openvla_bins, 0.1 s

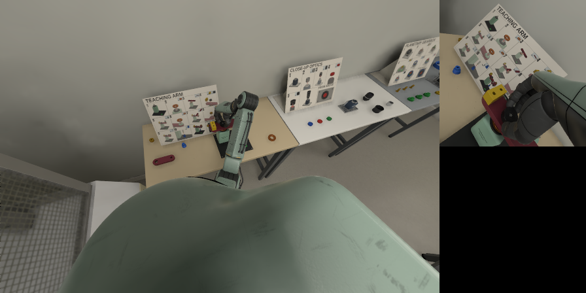R 18 -136 833, 0 50 87, -66 -65 37, 29, tips 20 31 148, 31 79 150, 8 79 149, -13 49 79. Base. Head -34 60. Camera 830, 0 -50 -87

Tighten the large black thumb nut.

128 128 127 128 144 157 29 128 126 129 129 129 128 128 128 128 128 128 127 128 128 128 128 128
